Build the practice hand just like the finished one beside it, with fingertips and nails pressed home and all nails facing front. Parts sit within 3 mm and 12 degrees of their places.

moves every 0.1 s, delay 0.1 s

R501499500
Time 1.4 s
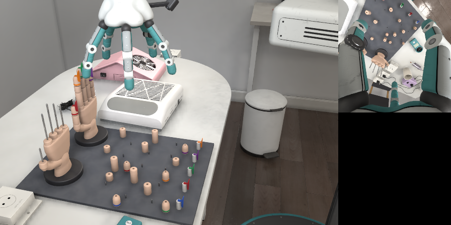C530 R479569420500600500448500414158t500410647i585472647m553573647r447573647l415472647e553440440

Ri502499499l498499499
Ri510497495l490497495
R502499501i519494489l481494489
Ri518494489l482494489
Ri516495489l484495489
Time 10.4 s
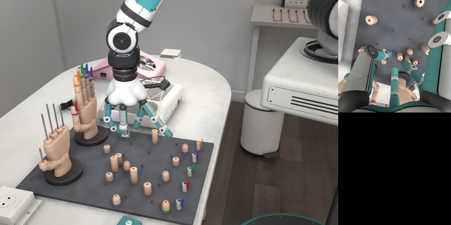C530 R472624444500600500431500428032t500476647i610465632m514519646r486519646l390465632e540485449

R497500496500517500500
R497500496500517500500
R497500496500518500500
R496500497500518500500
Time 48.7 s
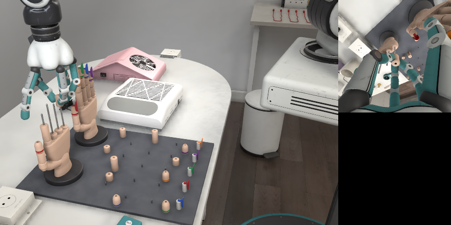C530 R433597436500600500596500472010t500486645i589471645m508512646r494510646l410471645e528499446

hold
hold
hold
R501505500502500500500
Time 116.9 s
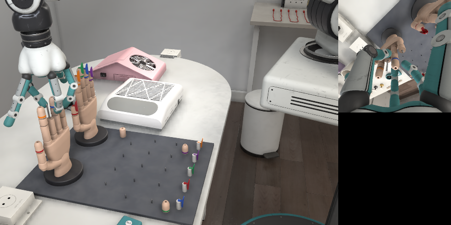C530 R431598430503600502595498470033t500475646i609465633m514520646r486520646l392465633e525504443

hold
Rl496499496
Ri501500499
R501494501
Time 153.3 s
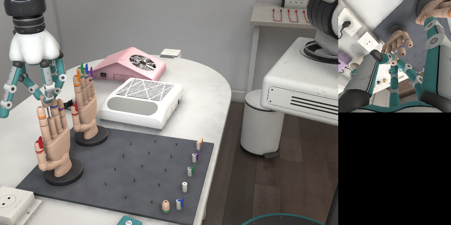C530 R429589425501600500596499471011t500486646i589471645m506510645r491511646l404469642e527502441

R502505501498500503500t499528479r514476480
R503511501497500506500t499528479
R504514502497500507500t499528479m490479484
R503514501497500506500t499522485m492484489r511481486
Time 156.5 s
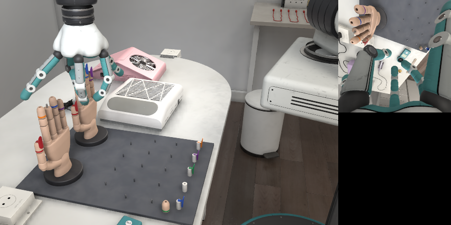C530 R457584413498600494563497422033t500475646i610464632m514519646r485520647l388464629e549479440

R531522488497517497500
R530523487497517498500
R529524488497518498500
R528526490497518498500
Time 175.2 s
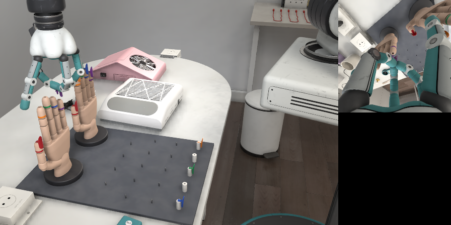C530 R435591436500600496597499477000t500493632i591470644m506506633r495505633l403469642e531494447

hold
hold
hold
R502499501497499500500
R502499501494499499500
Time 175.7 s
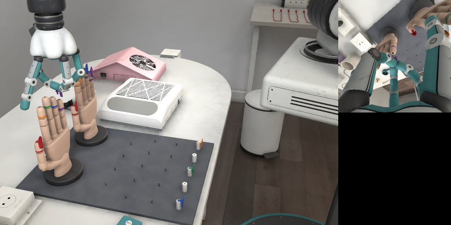C530 R435591436499600496597500477000t500493632i591470644m506506633r494505633l403469642e531494447

R502500501492499499500
R502500500492498499500
hold
hold
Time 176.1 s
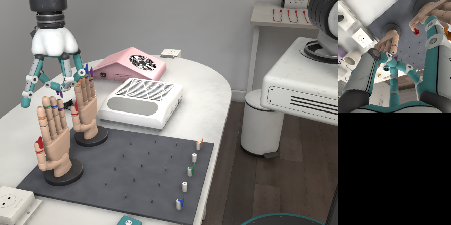C530 R435592435501599486598496480000t500493632i591470645m506506633r495505633l403469642e531495450

hold
R501501500
R500504500
R501506500
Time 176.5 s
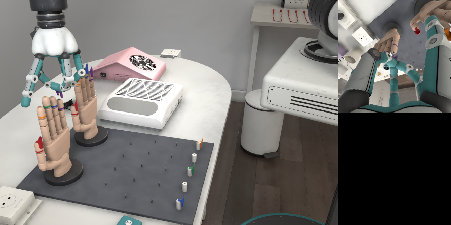C530 R435592435501599485598496480000t500493632i591470645m506506633r494504633l403469642e531495450

R501507501
R502506501
R502505500
hold
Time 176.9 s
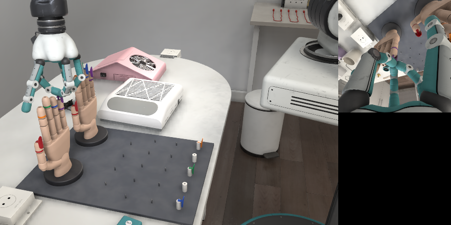C530 R435595435501599485598496480000t500493632i591470645m506506633r495505633l403469642e530496450

hold
hold
hold
R502500501498501502500
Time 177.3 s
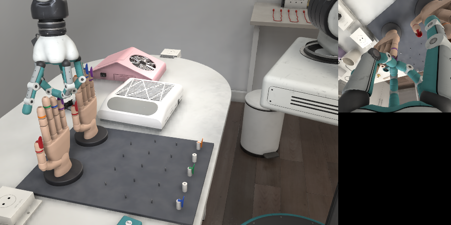C530 R435596435501599485598496480000t500493632i591470645m506506633r494504633l403469642e530497450

R502500501497502503500
R502501501
R501503501500501501500
R501504501
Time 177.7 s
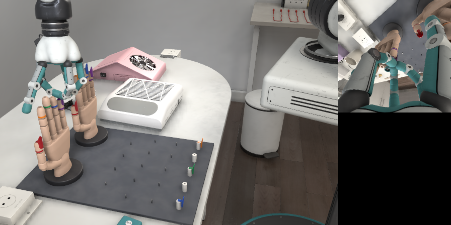C530 R435597435498598482598498478000t500493632i591470645m506506633r495505633l403469642e531495450

R501504501
R501504501
Rt500502499m497498498r503498498
Rt500501500m499499500r501499500
R501503500t500499500m500500501r500500501
Rm500501500r500501500
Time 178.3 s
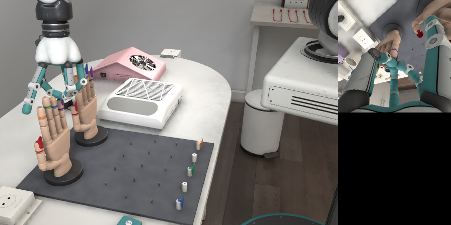C530 R435597435498598482597498478000t500493632i591470645m507506633r494505632l403469642e530495450

Rt500498500m500501499r499501500
Rm500501499r499502501
Rt500496500m501503499r498504502
Rt500493500i507498496m503505499r495508502l495498496
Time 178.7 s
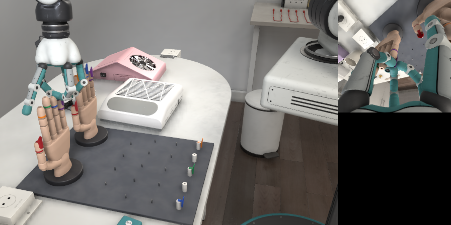C530 R435598435498598482597498478002t500491632i591470645m508507634r494506631l403469642e530496450

Rt500489501i513496492m504508499r493511501l490497493
Rt500488502i514496491m503506500r496507500l489496492
Rt500490502i513496491r499503500l490497492
Ri510497492
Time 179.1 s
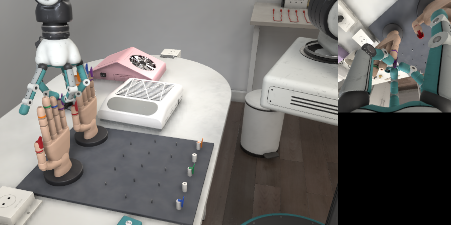C530 R435598435498598483597498478020t500482631i602467638m511514632r488515633l395466636e530496450

Rt500500501i507498494m500501500l496499496
Rt500504500
Ri504499496
Rl498499498
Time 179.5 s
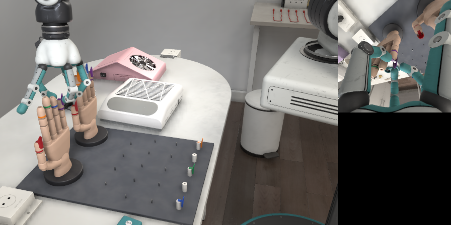C530 R435598435498598483597498478024t500478633i610464632m511515633r489515633l392465633e530496450

Rt500503499
Rl495498496
Rt500503499
R502499500500499500500
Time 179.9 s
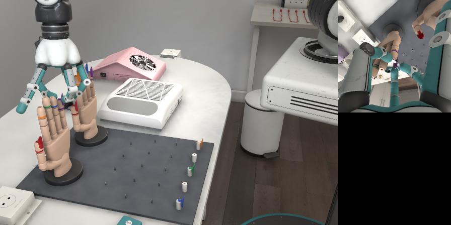C530 R435598435498598483597498478023t500480633i610464632m511515633r489515633l390464632e530496450

R502498500503496500500t500503498
R502497501506494500500t500503498
R502496500508493500500
R502496500508492500500t500501500
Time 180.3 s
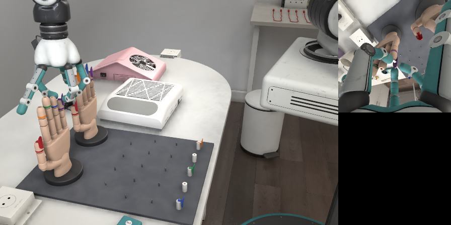C530 R435598436499599488599499484021t500482632i610464632m511515633r489515633l387463629e530496449

R502497500508492500500t500499501
R502497501507494500500
R502498501504496500500
R501498501t500499500
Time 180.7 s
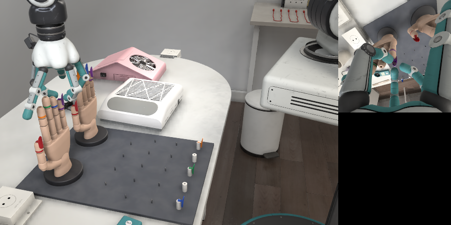C530 R435597436500600499600500494022t500482633i610464631m511515633r489515633l387463629e530496446

hold
Rt500502500i502499498m499499500r501499500
Rt500505500m497496500r503496500
R502499500
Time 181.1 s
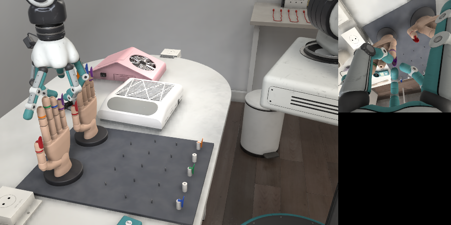C530 R435597436500600500600500495020t500482633i610464631m511515633r489515633l387463629e530496446

Rt500505500m497496500r503496500
Rt500505500m497496500r503496500
Rt500505500m497496500r503496500
Rt500505500m497496500r503496500
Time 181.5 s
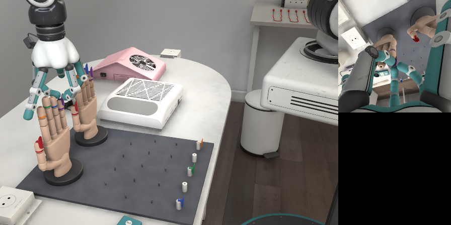C530 R435597436500600499600500495008t500489633i611464631m508510633r493510633l387463629e530496446

Rt500505500m496495499r504496499
R501499500500501500500t500505500m496495501r504495501
R501498500500505500500t500500499m498499498r502499498
R502497500500508500500t500502497i501500499m498498496r502499497l502501502
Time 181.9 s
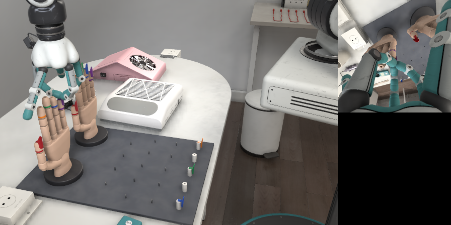C530 R435596436500600500600500493000t500494634i611464631m506507635r495506635l387463629e530496446

R502496500500509500500t500503496i497501503m498497495r502498496l506502505
R501495499500509500500t500503498i495502504m498498498r502499498
R501496500500506500500m497498498r502498498l506502505
Ri497501502l506502505
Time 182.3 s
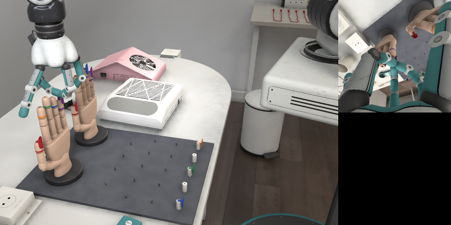C530 R435595435500600500598500480000t500493633i607465635m506506633r495506632l392465633e530496446

R502501501i495501503l506502504
R502503500i494502504m498498498l506502504
R501504500i494502504l505502503
R501504500l503501502
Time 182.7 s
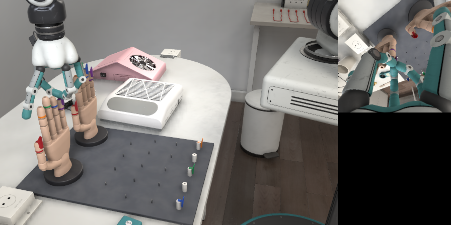C530 R435596436500600500598499480000t500493633i601467638m505507633r495506632l399467638e530496446

R501503501
R502504501i498501501m497497498l502501502
Rt500503498i497501502r503498498l503501502
Rm497498498r502498499
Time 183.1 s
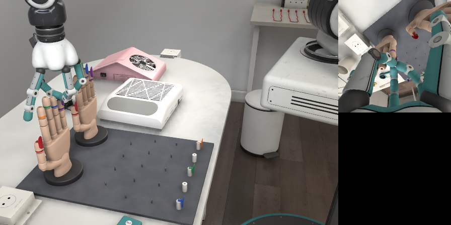C530 R435597436500600499598500480000t500493632i598468640m506506633r494506632l402468640e530497446

R502501501t500501499i501500500m499499499r501499500l500500499
Rt500499500i502499499m500501500r500501500l498499498
hold
Rt500499500m501501500r499501500
Rt500498500m501501500r499501500l499500500
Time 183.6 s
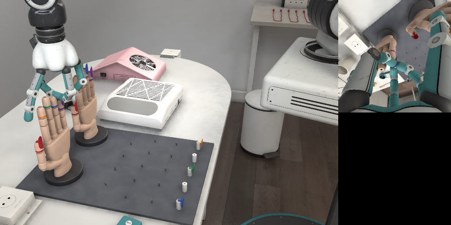C530 R435598436500600500598500480002t500492632i598468641m507507633r494506632l402468640e530497446

Rt500496500m502503499r498503500
Rt500491500i505499496m503505499r497506500l495499497
Rt500487501i510497493m504507500r496508501l491497494
Rt500491501i511496492l490497493
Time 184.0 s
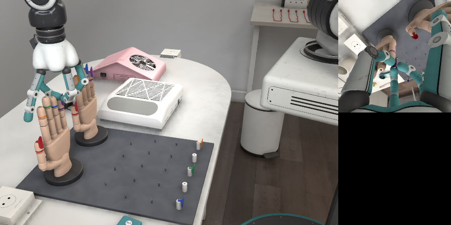C530 R435598436500600500598499480012t500486632i600467639m509511632r491510632l399468638e530497446

Rt500497501i509497493l491497493
Ri505498496m500501500
Rt500501500i503499497l497498497
Rl498499498
Ri503499497
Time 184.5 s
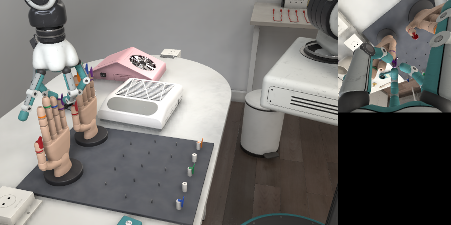C530 R435598436500600500598499480022t500481633i610464631m511515633r489515633l388464630e530497446

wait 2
R501497500500496500500
R501496500500492500500
R501496501500490500500
R501496501500491501500
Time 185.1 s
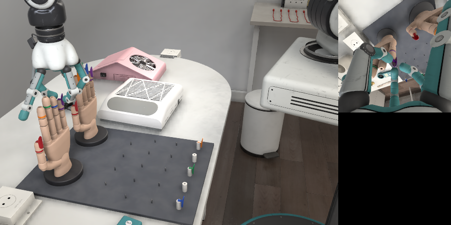C530 R435597436501600500599499486022t500481633i612464630m511515633r489515633l388463630e530497446

R501497501500495501500
R501499500500498500500
hold
Rt500502500i501500499m499499500r501498500
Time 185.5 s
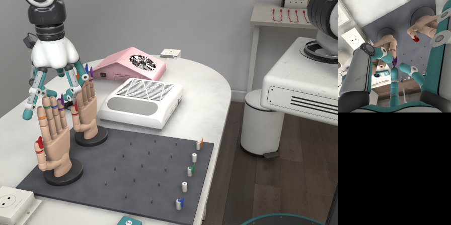C530 R435597436500600500600500494022t500481633i612464630m511515633r489515633l388463630e530497446

Rt500505500m497496500r503496500
Rt500505500m497496500
Rt500505500m497496500r504496500
Rt500505500m497496500r504496500
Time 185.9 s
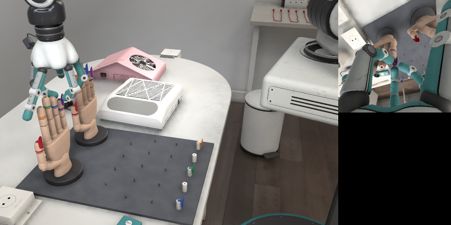C530 R435597436500600500600500494015t500485633i611464631m509512633r491512633l388463630e530497446

Rt500505500m497496500r503496500
Rt500505500m497496500r503495500
Rt500505500m496495500r504495500
R502498501500501500500t500505500m495495501r505494501
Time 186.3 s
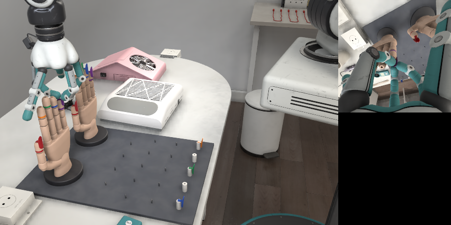C530 R435597436500600500600500494004t500491633i611464631m507508634r493508634l388463630e530497446

R501497500500505500500t500501498m498499497r502499497
R501496500500509500500t500502496i499500501m497498495r503498495l504501503
R501496500500511500500i495501504m497498494l506502505
R501495500500511500500t500504498i494502505m497496497r503497497l506502505
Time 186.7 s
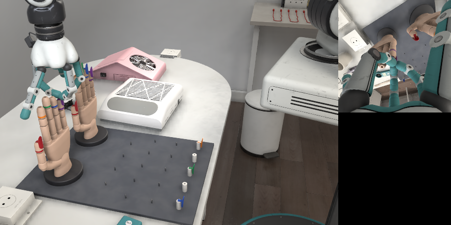C530 R435596436501600500599499487000t500493632i611464631m506507634r495505633l388464630e530497446

R501497500500507500500t500503499i495502504m497497498r503498498l506502505
Ri496502503l506502505
R502501500i496501503l506502504
R502503500i496501503l505502503
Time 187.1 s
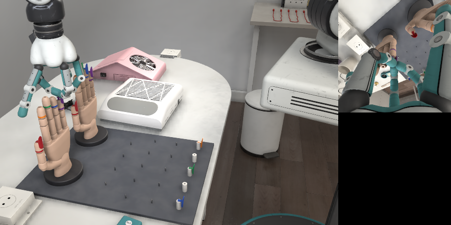C530 R435595436501600500597499477000t500493632i604466636m506507634r495505633l396466636e530497446

R502504500
R501504500l502501501
R501503500
R501504500l502501501
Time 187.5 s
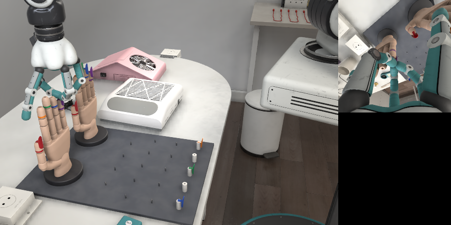C530 R435597435501600500597499477000t500493632i601467639m506507634r495506633l401468640e529497446

Rt500503498i499500500m496496496r504497497l503501502
Rm497497497r503497498
R501502501t500501499m498499499r501499499l500499500
Rt500499500i501500500m499500500r500500501l498499499
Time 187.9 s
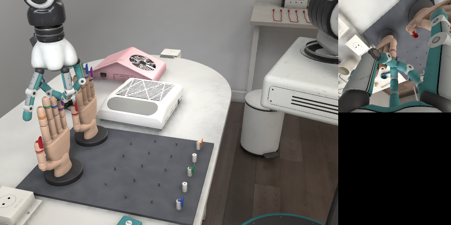C530 R435597435500600500597500477000t500493632i599468640m507506633r495506632l404469641e529497446

Rm501501500r499501500
Rt500498500
Rm501501500r499502500
R502499501t500497500m501502500r498503500
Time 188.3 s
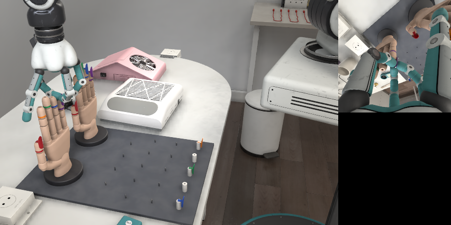C530 R435598435501600500597499477002t500492632i601467639m507508634r494507632l402468640e529497446

Rt500493500i504499497m503505499r497505500l495499497
Rt500489501i506498495m504507499r496508500l490497493
Rt500492501i506498495l489497492
Ri507498494m501504500l491497493
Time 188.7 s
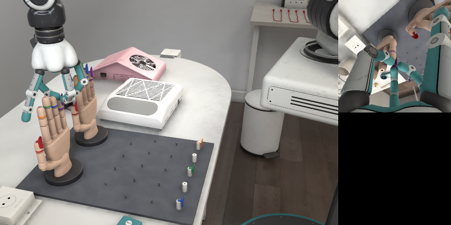C530 R435598436501600500597499477014t500485632i603467638m510512633r491511632l398467638e529497446

Ri507498494l494498495
Ri506498495
hold
Rl499500499
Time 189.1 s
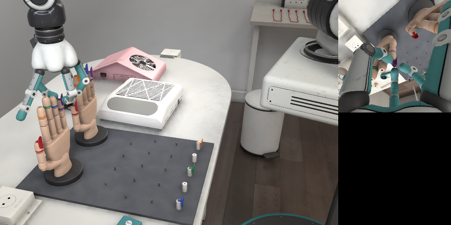C530 R435598436501600500597499477022t500481633i612464630m511516633r489515632l388464630e529497446

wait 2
R501498501500495501500l498499498
R501497501500490501500
R502496501500488500500l498499498
R502496501500489500500
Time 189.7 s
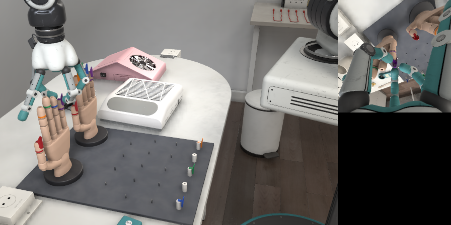C530 R435598436500600500599500484022t500481633i613463629m511516633r489515632l388464630e530497446

R501497501500493500500
hold
hold
R502499500t500502500m499498500r501499500
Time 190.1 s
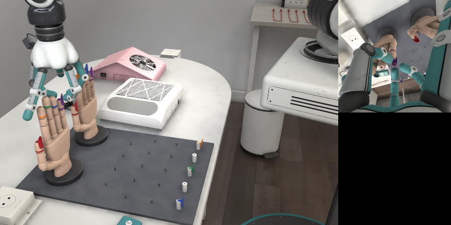C530 R435597436500600500600500495022t500481633i613463629m511516633r489515632l387463629e530497446

Rt500505500m497496500r503496500
Rt500505500m497496500
Rt500505500m497495500r503496500
Rt500505500m497495500r503496500
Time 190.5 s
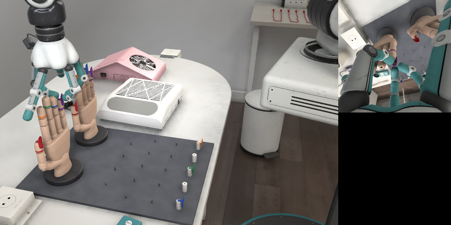C530 R435597436500600500600500495013t500486633i613463629m508512633r491512633l387463629e530497446

Rt500505500m497495500r503496500
Rt500505500m497495500r503496500
Rt500505500m496495501r503496500
Rt500505500m495495501r504495501
